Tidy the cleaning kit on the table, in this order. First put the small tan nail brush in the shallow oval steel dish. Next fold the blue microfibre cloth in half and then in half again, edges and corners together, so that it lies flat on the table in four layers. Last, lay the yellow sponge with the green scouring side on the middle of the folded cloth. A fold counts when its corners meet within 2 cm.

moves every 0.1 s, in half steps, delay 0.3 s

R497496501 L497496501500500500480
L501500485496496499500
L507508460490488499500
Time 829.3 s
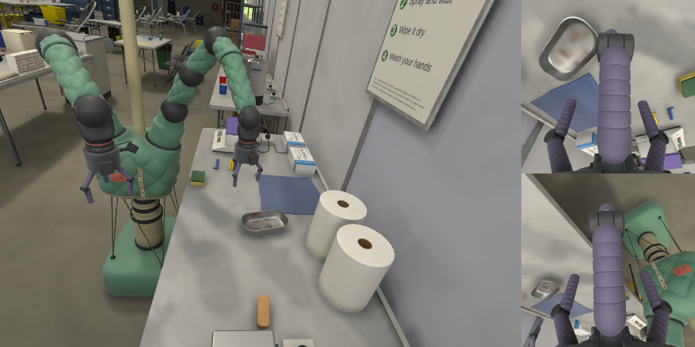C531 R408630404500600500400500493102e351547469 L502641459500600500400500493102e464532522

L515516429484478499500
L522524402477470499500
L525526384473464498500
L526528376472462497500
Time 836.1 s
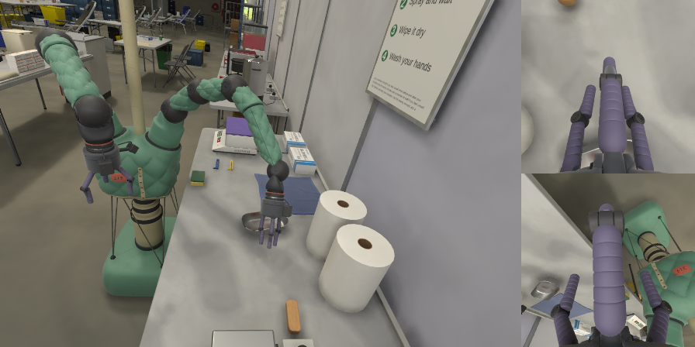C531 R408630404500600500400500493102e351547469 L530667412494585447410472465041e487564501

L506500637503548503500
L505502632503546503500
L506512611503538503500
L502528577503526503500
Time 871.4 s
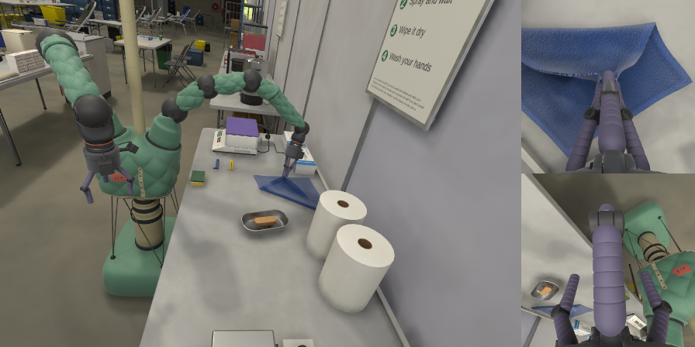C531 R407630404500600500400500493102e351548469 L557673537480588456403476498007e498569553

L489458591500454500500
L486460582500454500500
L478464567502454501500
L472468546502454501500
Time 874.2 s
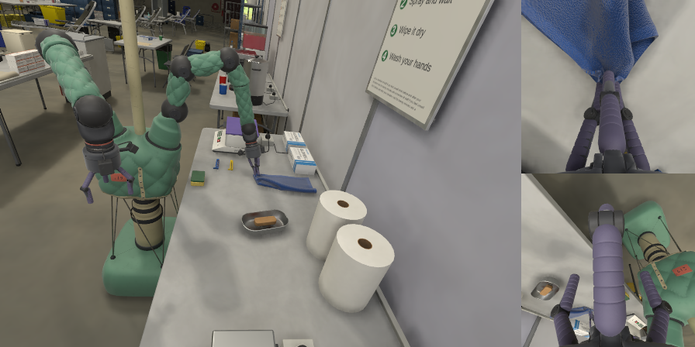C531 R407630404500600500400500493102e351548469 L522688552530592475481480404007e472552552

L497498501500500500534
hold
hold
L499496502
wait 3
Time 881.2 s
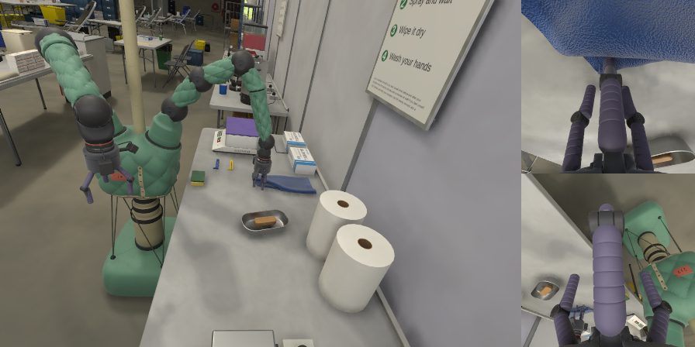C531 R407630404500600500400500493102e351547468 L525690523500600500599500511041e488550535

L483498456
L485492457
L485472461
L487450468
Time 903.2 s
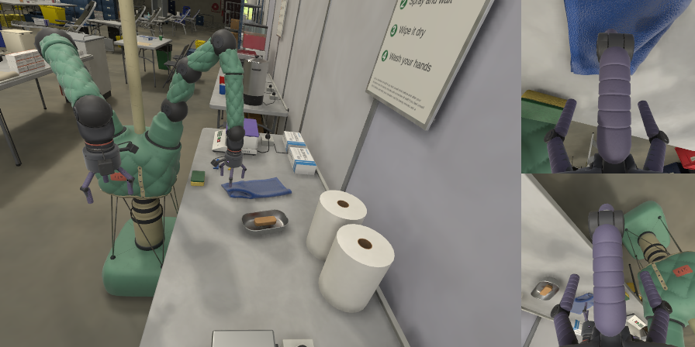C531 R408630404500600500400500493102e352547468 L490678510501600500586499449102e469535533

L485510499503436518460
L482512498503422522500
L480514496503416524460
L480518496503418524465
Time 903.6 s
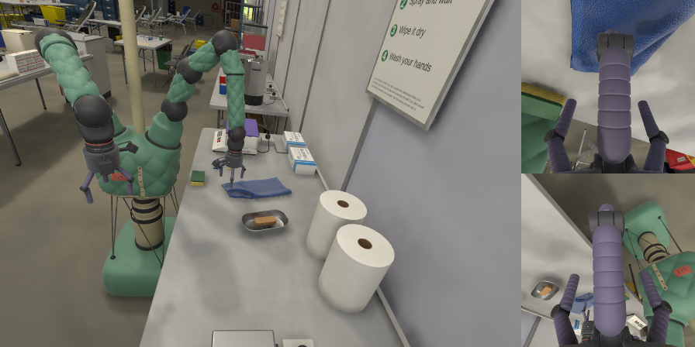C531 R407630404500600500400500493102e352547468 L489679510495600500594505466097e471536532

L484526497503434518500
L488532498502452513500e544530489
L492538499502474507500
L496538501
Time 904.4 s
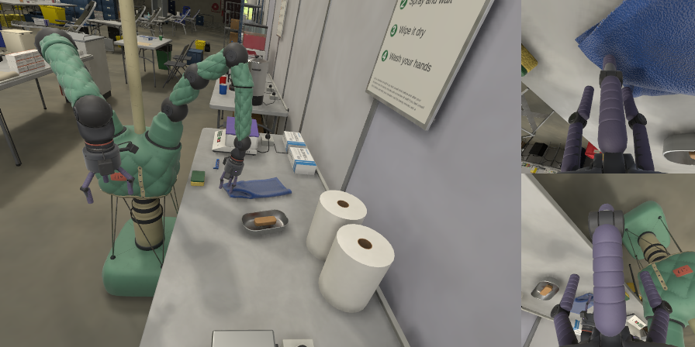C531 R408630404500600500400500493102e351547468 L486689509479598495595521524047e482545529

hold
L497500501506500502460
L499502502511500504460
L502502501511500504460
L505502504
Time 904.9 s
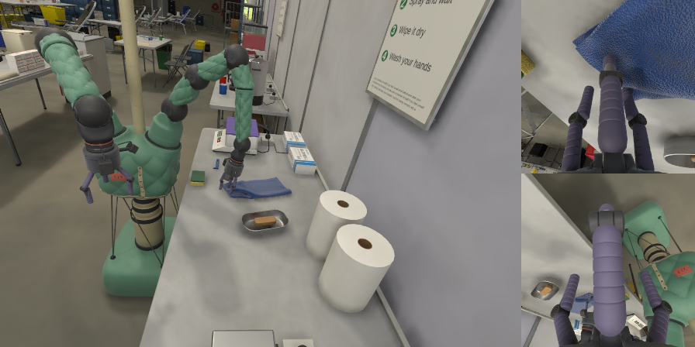C531 R407630404500600500400500493102e351547468 L486689509480598495595521524047e482545529

L507500504502500501460
L509500505500500500473
L508500502
L508500502
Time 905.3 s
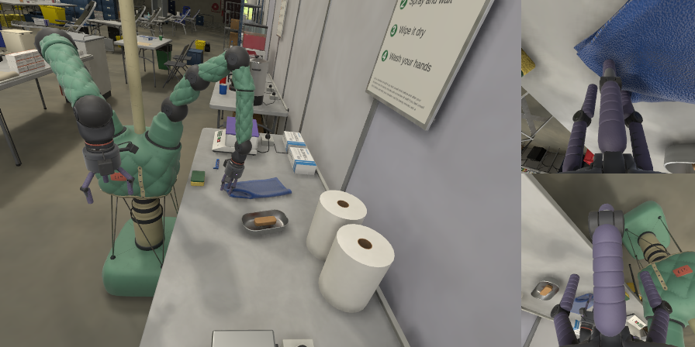C531 R408630404500600500400500493102e351547468 L486690509478597501594521525018e483547527

hold
hold
hold
hold
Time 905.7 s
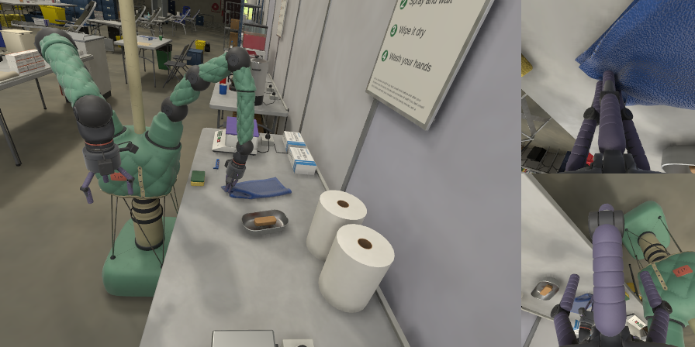C531 R407630404500600500400500493102e351547468 L488690509477597501594522525007e484547527

hold
L499496502
L502482501
L507466498
L511454497
L511454497
L507466498
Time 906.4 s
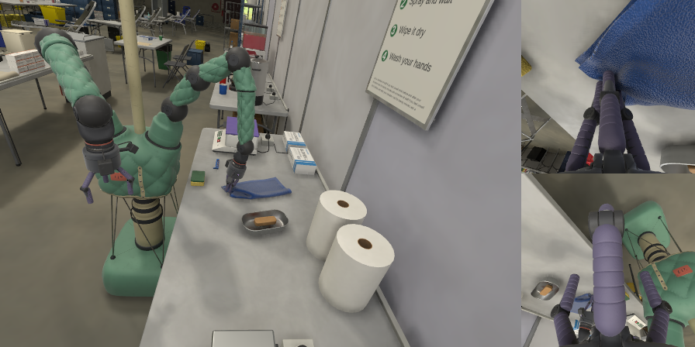C531 R408630404500600500400500493102e352547468 L488689509478597501594521525007e483546528

hold
hold
hold
L503484499
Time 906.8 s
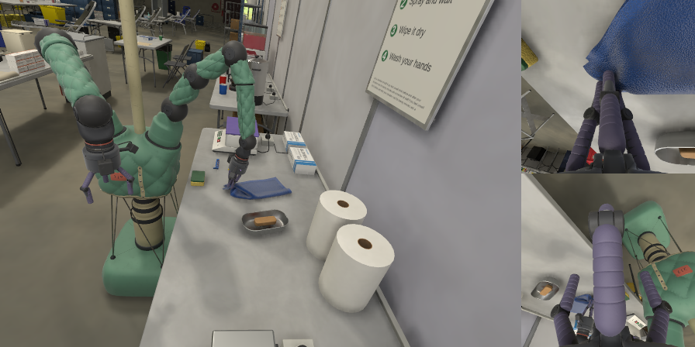C531 R407630404500600500400500493102e351547468 L490683509478597501594521525007e479542529

L507472498
L509462497
L509462497
L509464497
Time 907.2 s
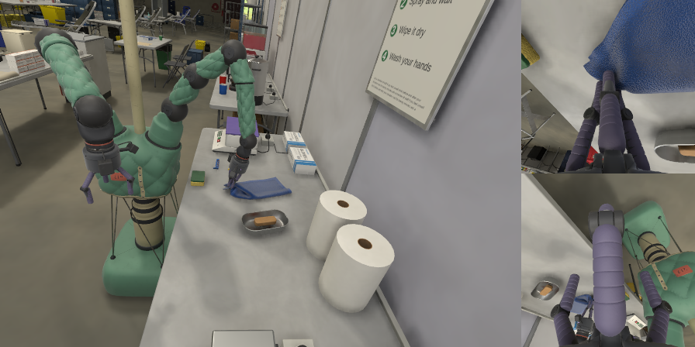C531 R408630404500600500400500493102e351547468 L491681508478597501594521525007e478541530

L508466496
L504476499
L502486501
hold
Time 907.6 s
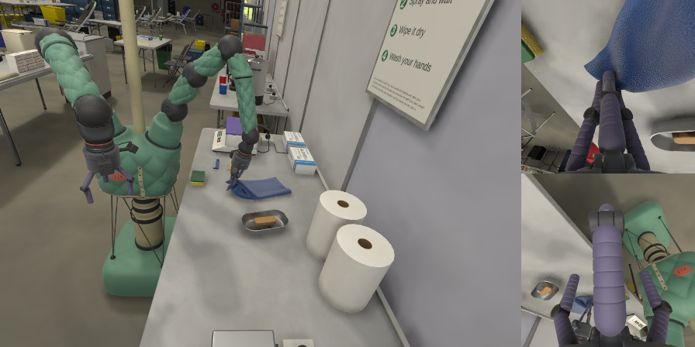C531 R407630404500600500400500493102e351547468 L493675507478597501594521525007e475537531

hold
hold
L497512501
L500526500
L503536499
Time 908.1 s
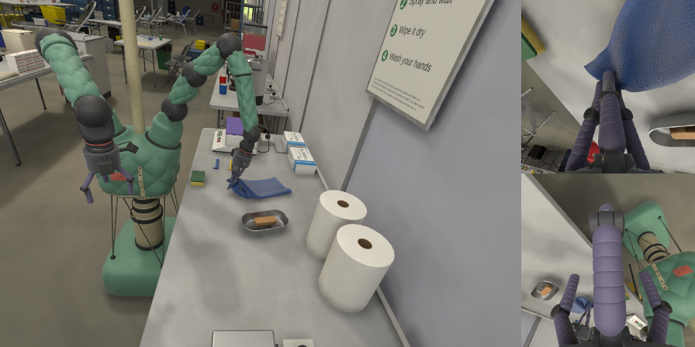C531 R408630404500600500400500493102e351547468 L493674507478597501594522525007e474537531

L510534495499500497500
L513528494
L516524490
L518520489
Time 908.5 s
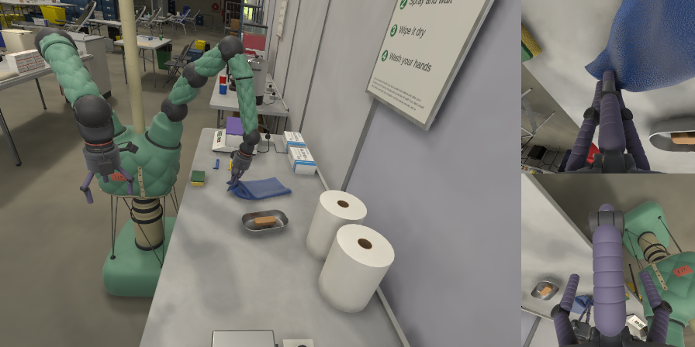C531 R407630404500600500400500493102e351547468 L494678507477597501594522525007e478540530

L518518489
L513512494500500500500
hold
L500498500
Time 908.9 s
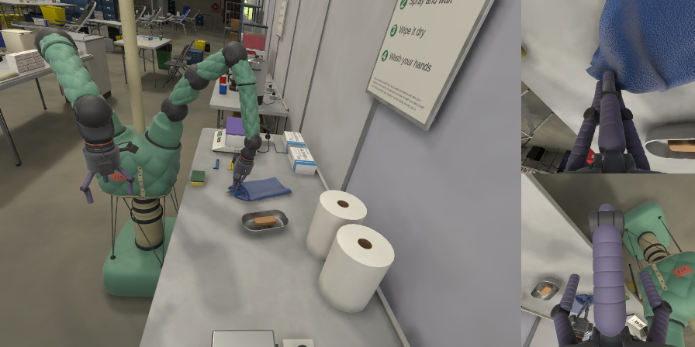C531 R407630404500600500400500493102e351547468 L497683505478598501595521525007e482544528

hold
hold
hold
hold
hold
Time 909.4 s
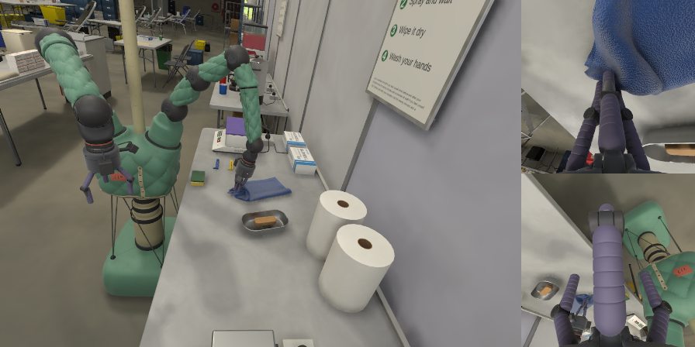C531 R407630404500600500400500493102e351547468 L498684504478598501595521525007e483545527

L499496502
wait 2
L485500508
L472504516
L462508521
L461508523
L461510523
L462514521
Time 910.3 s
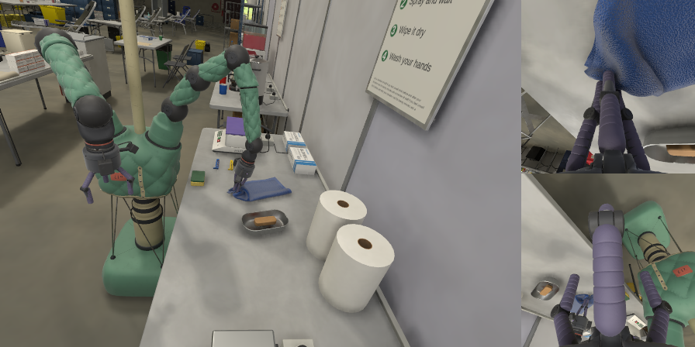C531 R407630404500600500400500493102e351547468 L495685506478598501595521525007e482545528

L466516520
L469516517
L479512512
hold
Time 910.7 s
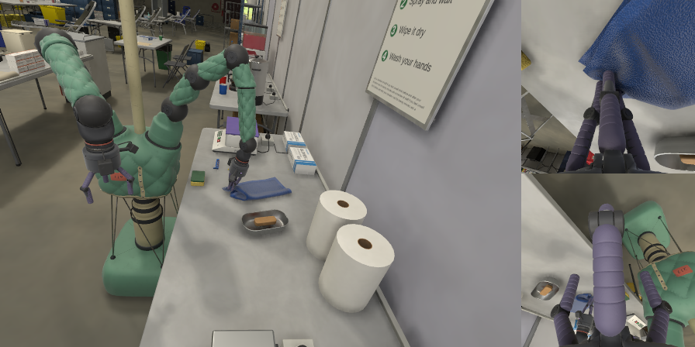C531 R407630404500600500400500493102e351547468 L490688509478598501595521525007e482545528

hold
hold
hold
hold
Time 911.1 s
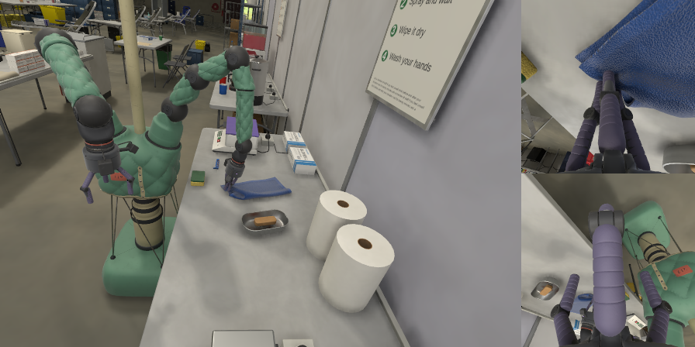C531 R407630404500600500400500493102e351547468 L486690511478598501595521525007e483546528

L497498501500500500539
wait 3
L499498502
hold
hold
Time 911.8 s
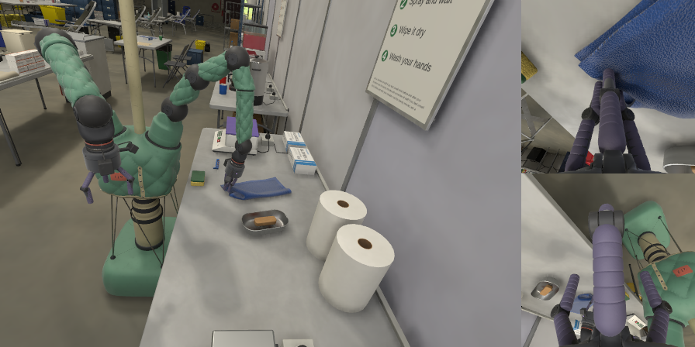C531 R407630404500600500400500493102e351547468 L486690511478598501595521525033e483546528

hold
hold
R518504521499486496460 L499472504498502499511
R539514542501470492460 L500448506499508497500
R566526568501452485460 L507442517496532494500
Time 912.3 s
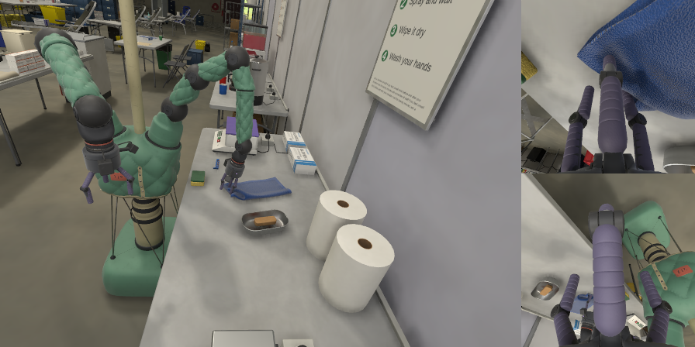C531 R407630404500600500400500493102e352547468 L486690511478598501595521525046e483546528

R579532581501440484460 L514456528492558491500
R591536589502434480460 L519478538489580488500
R593538594502432480460 L522490541488588486500
R593538594502432480460 L522496541489590484500
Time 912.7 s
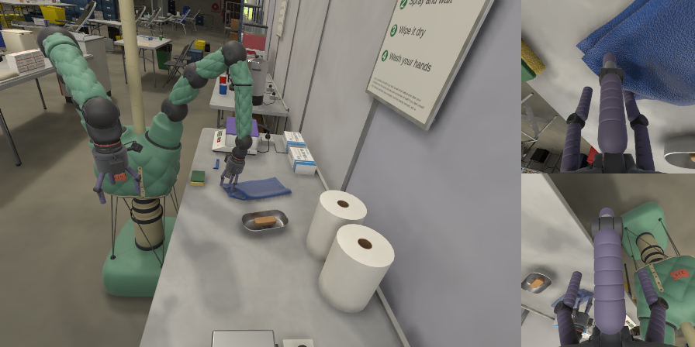C531 R417634413506600501405506470068e354545471 L487682513481598502598519510057e477540531

R591538595502430480464 L520498542489592484500
R592538593502430480500 L522496541489592484500
R592538593502432480500 L522498541488590486500
R588536590502434480500 L521502538490584486500
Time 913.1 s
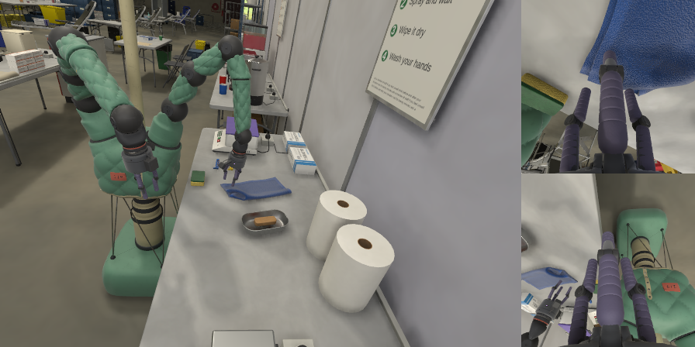C531 R431640427514599506422515439019e360545475 L491682519490599502593511464057e475538534

R583534586502438482500 L518506535489576488500
R582532584502438482500 L512518527493560489500
R585534587502436480500 L509532518494540492500
R588536590502434480500 L503534509497522495500
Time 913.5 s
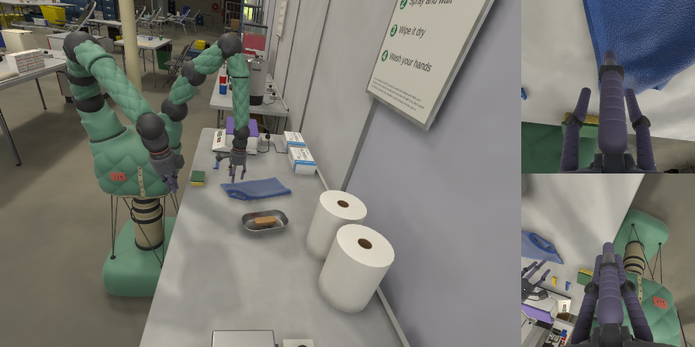C531 R447647443521597515455523414012e370549477 L495682525498600498563500422057e475537538

R590538593502432480500
R591538595502432480500
R591536595503430478500 L499496504
R591536595503430478500 L499496504500500500500
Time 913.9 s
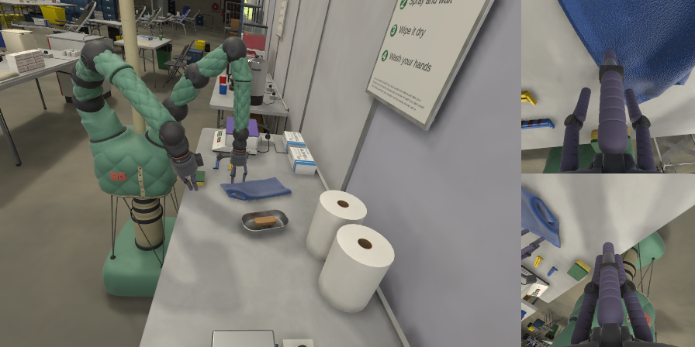C531 R462654457523594525492527404012e381556480 L496688528502600495543495410057e480541538

R591538595502430480500 L499498502
R589542594504438482500
R585546595503446484500
R575548592502460486500
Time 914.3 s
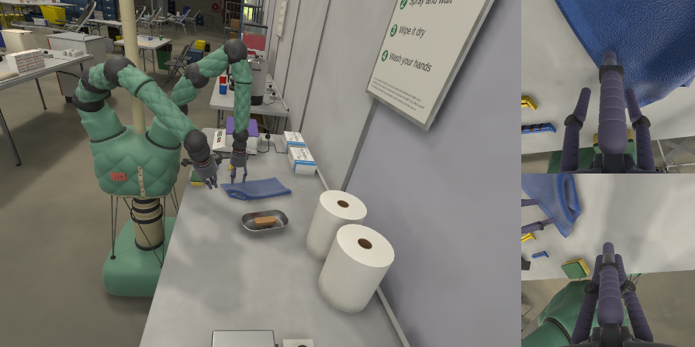C531 R479661475521590537540527412012e395568485 L497688528502600495542495410057e480541539

R566552589501476490500
R555548577
R543542562
R527526540
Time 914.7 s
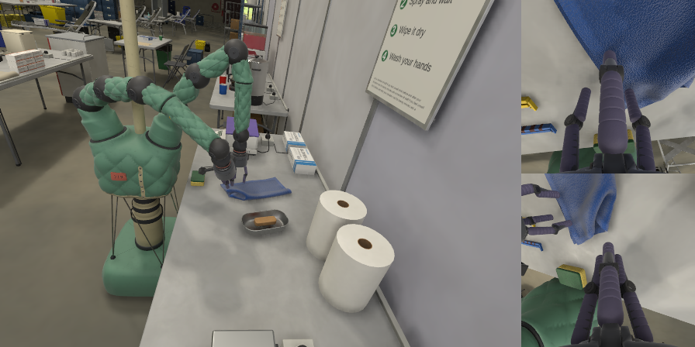C531 R492669489517589543563524426012e407583493 L497688528502600495542495410057e480541539

R512514521500500500500
hold
hold
hold
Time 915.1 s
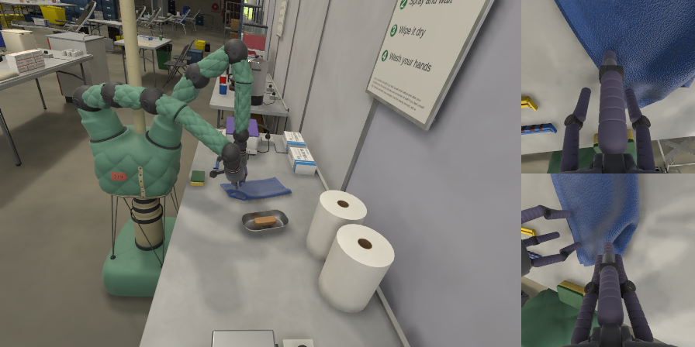C531 R499676499517588544565524428012e411590498 L497688528502600495542495410057e480541539

hold
hold
R497496503
R495492503
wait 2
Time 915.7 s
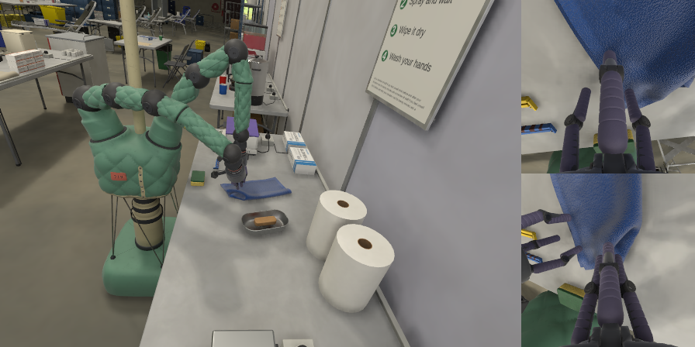C531 R499677500516588544565524428012e411591498 L497688528502600495542495410057e480541539

hold
hold
R492516504 L498504499
R489536507 L499512497
R486552510 L499518496
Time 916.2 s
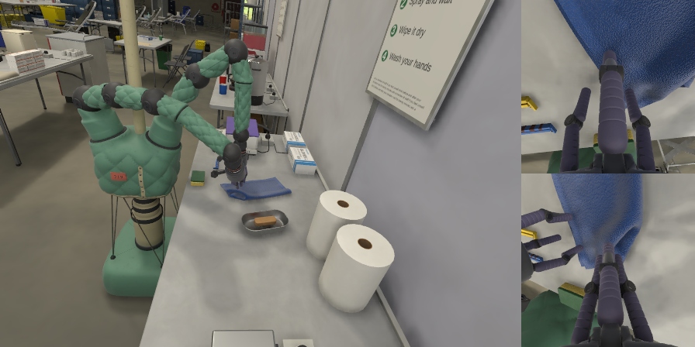C531 R499676500516588544565524428012e411590498 L497688528502600495542495410057e480541539

R489552513 L499518496
R496542513 L499510497
R500534513
R498520499
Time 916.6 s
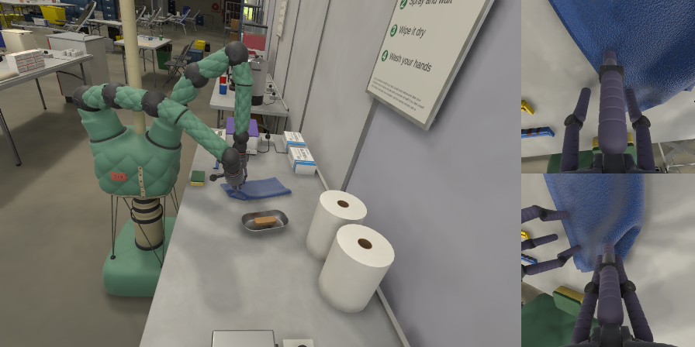C531 R498684501516588544565524428012e411593498 L497691528502600495542495410057e481544538

R494510485
R492500474
R490496472
R488496471
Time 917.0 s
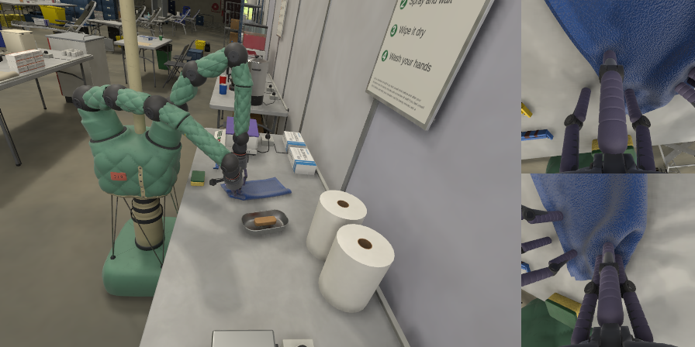C531 R498689501516588544565524428012e412596498 L497691528502600495542495410057e480544538

R489496469 L497502501
R489498469
R490496472
hold
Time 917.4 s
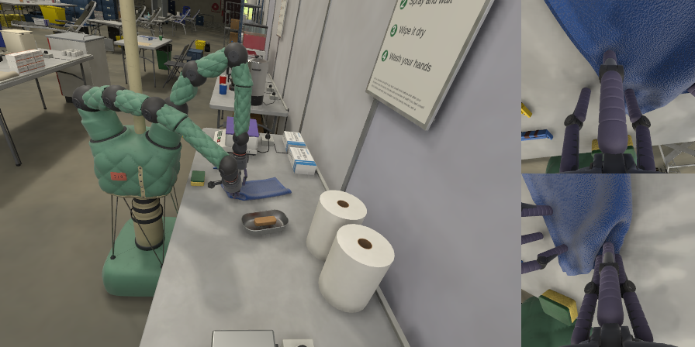C531 R496689496517588544565524428012e411597495 L497691527502600495542495410057e480544538

R496496492
hold
hold
R497496501
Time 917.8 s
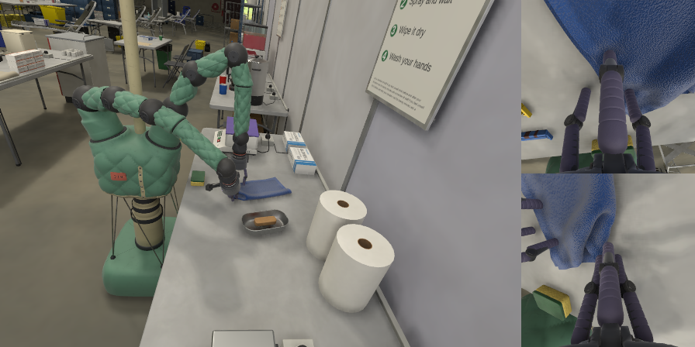C531 R495688492517588544565524428012e410598493 L497691527502600495543494410057e480544538

R497492501500500500540
R495472496500500500540
R492452491500504500540
R490450491505518504540
R489464494511536510540
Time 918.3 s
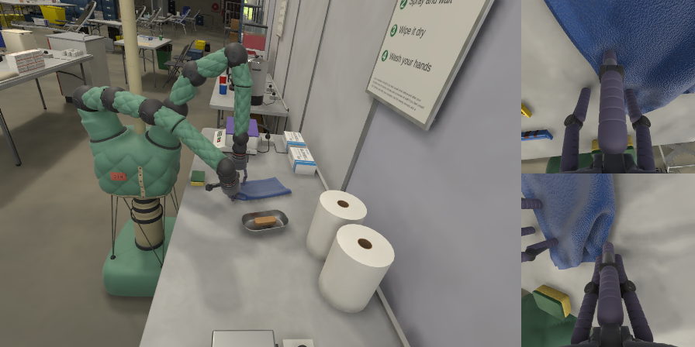C531 R495688492516588544565524428014e410598493 L497691527502600495543494410057e480544538

R486478498519558519500
R484480497524572523500
R483478494525582525500
R483478494525586525500
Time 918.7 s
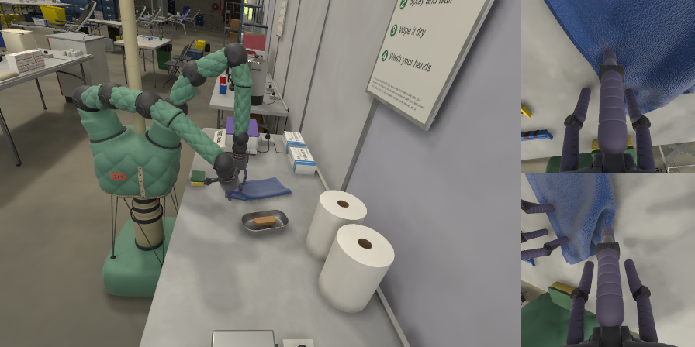C531 R494681490520587545550531419058e408590491 L497691527502600495543494410057e480544538

R485478495527586526500
R485478495528586524500
R485480495530584523500
R484482497532584523500
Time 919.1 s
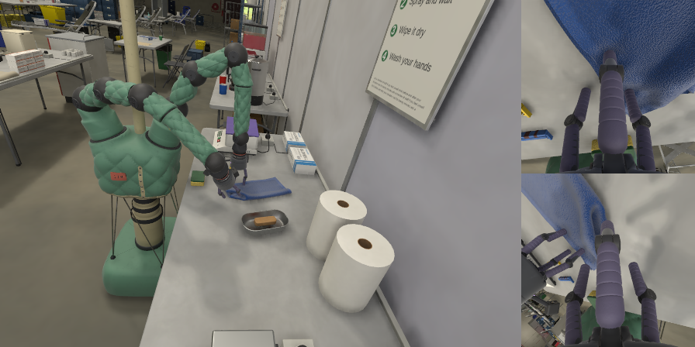C531 R491678489530584546501548412067e403582488 L497691527502600495543494410057e480544538

R485484501536584520500
R488484504539582517500
R489486507542582512500e478464491
R491488510546580509500
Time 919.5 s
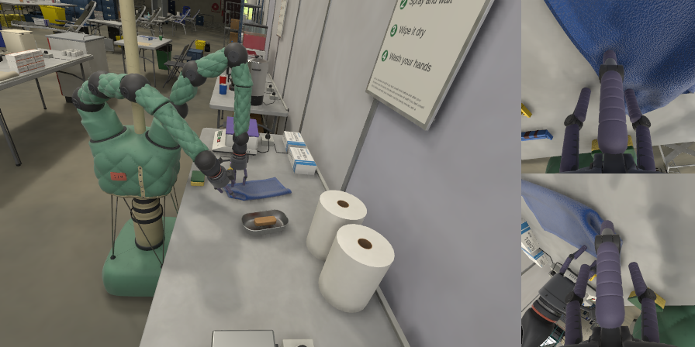C531 R489675489542580543454560434067e398574487 L497691527502600495543494410057e480544538

R492490512547580505500
R493492515548580501500
R494494517549578497500e476494515
R496498518551578493500e472510529
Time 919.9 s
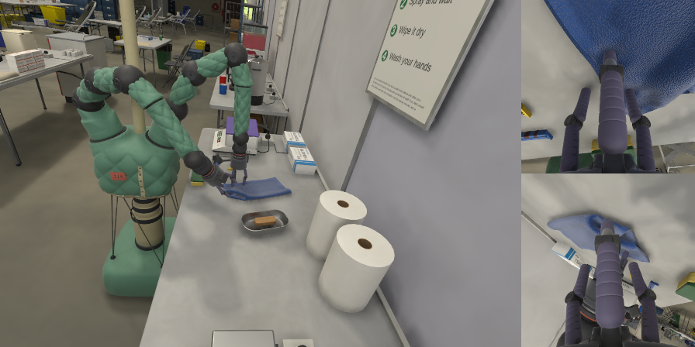C531 R488674490557572539428567481067e394568486 L497691527502600495543495410057e480544538

R498498520552576490500e467526542
R498498520551576487500e465532554
R498500520551576487500e466534565
R496506524551574487500e475536570
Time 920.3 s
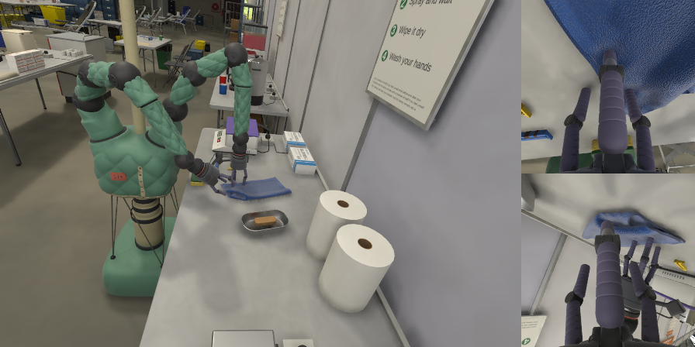C531 R487673493575560529434566534067e389568490 L497691527502600495543494410057e480544538

R498512525546568488500e486532569
R500522527539560490500
R504530527527542494500
R508534526
